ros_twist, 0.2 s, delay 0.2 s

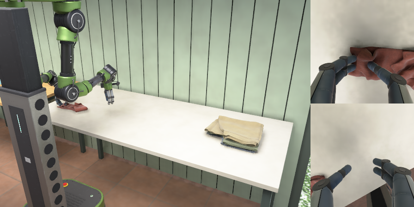R 379 -186 136, 0 0 -100, -56 -83 0, 50, tips 0 -34 146, 12 33 147, -12 33 147. L 386 278 18, 1 -4 -100, 18 -98 4, 25, tips 0 21 144, 12 -22 146, -12 -22 146. Base. Camera -1003 -1319 856, 80 45 -39, 48 -88 -2

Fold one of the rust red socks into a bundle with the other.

right_twist: {linear: {x: 0.000, y: 0.000, z: 0.000}, angular: {x: 0.00, y: 0.00, z: 0.00}}
right_gripper: {position: 0.051}
right_thumb: {thumb_x: 0.000, thumb_y: 0.000, thumb_z: 0.000}
right_index: {index_x: 0.000, index_y: 0.000, index_z: 0.000}
right_middle: {middle_x: 0.000, middle_y: 0.000, middle_z: 0.000}
left_twist: {linear: {x: 0.002, y: -0.009, z: -0.003}, angular: {x: 0.00, y: 0.00, z: 0.00}}
left_gripper: {position: 0.000}
left_thumb: {thumb_x: 0.000, thumb_y: -0.024, thumb_z: -0.008}
left_index: {index_x: 0.000, index_y: 0.022, index_z: -0.009}
left_middle: {middle_x: 0.000, middle_y: 0.027, middle_z: -0.007}
cmd_vel: {linear: {x: 0.000, y: 0.000}, angular: {z: 0.00}}
